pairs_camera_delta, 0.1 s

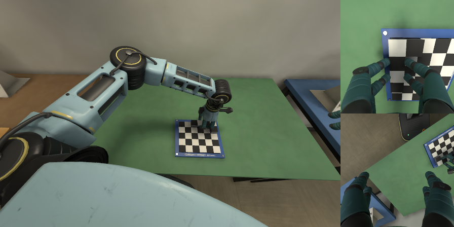R 452 45 249, 0 55 83, -83 -46 30, 112, tips 19 -66 131, 19 66 131, -19 66 131, -19 -66 131. L 173 47 581, 0 55 83, -4 83 -55, 27, tips 19 21 131, 19 -22 130, -19 -21 131, -19 21 131. Base. Head 21 56. Camera 556, 0 -55 -83

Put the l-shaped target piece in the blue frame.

R: position x=+0 y=+0 z=+0 thumb thumb_x=+0 thumb_y=+0 thumb_z=+0 index index_x=+0 index_y=+0 index_z=+0 middle middle_x=+0 middle_y=+0 middle_z=+0 ring ring_x=+0 ring_y=+0 ring_z=+0 | L: position x=+0 y=+3 z=+5 rotation rx=+0.0 ry=+0.1 rz=+0.1 grip=-15 thumb thumb_x=+0 thumb_y=-7 thumb_z=-2 index index_x=+0 index_y=+11 index_z=-3 middle middle_x=+0 middle_y=+12 middle_z=-4 ring ring_x=+0 ring_y=-12 ring_z=-3 | base forward=+0 left=+0 turn_left=+0.0
